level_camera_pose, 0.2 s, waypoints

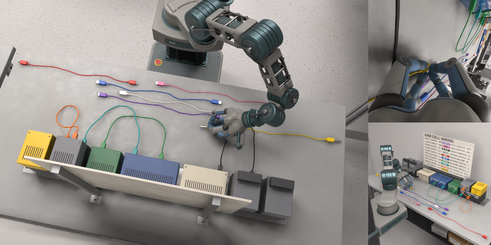R 121 1219 422, -71 70 9, -39 -50 77, 8, tips 0 -20 155, 10 0 151, 0 7 151, -19 0 156. Base. Camera 1248, 1 94 34, 100 -1 0
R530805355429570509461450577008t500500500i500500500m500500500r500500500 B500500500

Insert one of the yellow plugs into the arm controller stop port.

R529802355429570506457450575000t500523487i476500483m500478483r536500476
